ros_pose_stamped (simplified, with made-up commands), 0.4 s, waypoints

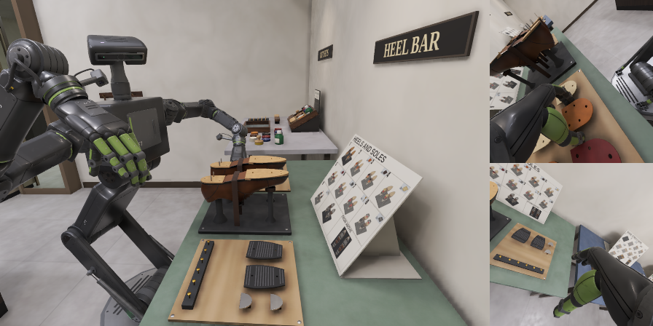R 398 -450 1122, 0 0 -100, 100 0 0, 96, tips 15 -12 123, 21 106 124, 4 106 125, -13 107 122, -28 104 102. L 340 293 828, 0 -2 -100, -23 97 -2, 66, tips 15 -6 124, 24 -87 125, 6 -87 125, -10 -40 66, -21 -39 60. Base. Camera 771 -802 1285, -31 89 -32, 95 32 -4
right_pose: {position: {x: 0.3985, y: -0.4501, z: 1.1225}, orientation: {x: -0.707, y: -0.707, z: 0.000, w: 0.001}}
right_gripper: {position: 0.0960}
right_thumb: {thumb_x: 0.0150, thumb_y: -0.0119, thumb_z: 0.1231}
right_index: {index_x: 0.0211, index_y: 0.1056, index_z: 0.1242}
right_middle: {middle_x: 0.0039, middle_y: 0.1062, middle_z: 0.1253}
right_ring: {ring_x: -0.0125, ring_y: 0.1067, ring_z: 0.1216}
right_little: {little_x: -0.0282, little_y: 0.1043, little_z: 0.1022}
left_pose: {position: {x: 0.3397, y: 0.2928, z: 0.8280}, orientation: {x: -0.118, y: 0.993, z: -0.009, w: 0.000}}
left_gripper: {position: 0.0658}
left_thumb: {thumb_x: 0.0150, thumb_y: -0.0064, thumb_z: 0.1245}
left_index: {index_x: 0.0239, index_y: -0.0869, index_z: 0.1254}
left_middle: {middle_x: 0.0058, middle_y: -0.0875, middle_z: 0.1254}
left_ring: {ring_x: -0.0099, ring_y: -0.0402, ring_z: 0.0660}
left_little: {little_x: -0.0208, little_y: -0.0391, little_z: 0.0597}
base: {forward: 0.0000, left: 0.0000, turn_left: 0.000}

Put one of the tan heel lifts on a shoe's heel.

right_pose: {position: {x: 0.3985, y: -0.4499, z: 1.1225}, orientation: {x: -0.707, y: -0.707, z: 0.000, w: 0.001}}
left_gripper: {position: 0.0494}
left_thumb: {thumb_x: 0.0150, thumb_y: -0.0139, thumb_z: 0.1245}
left_index: {index_x: 0.0239, index_y: -0.0804, index_z: 0.1253}
left_middle: {middle_x: 0.0058, middle_y: -0.0810, middle_z: 0.1254}
left_ring: {ring_x: -0.0107, ring_y: -0.0403, ring_z: 0.0662}
left_little: {little_x: -0.0204, little_y: -0.0392, little_z: 0.0598}
base: {forward: -0.0001, left: 0.0001, turn_left: 0.000}
